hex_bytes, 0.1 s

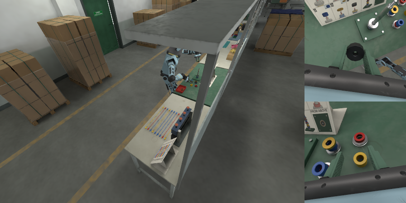R 605 1379 1882, 80 54 -25, -30 0 -95, 58. L 795 1188 2288, 17 88 -45, -94 0 -35, 38. Base. Camera 2272, -5 69 72, 100 7 0

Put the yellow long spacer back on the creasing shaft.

7AA81884780080080079E800800800800800800B44800800800
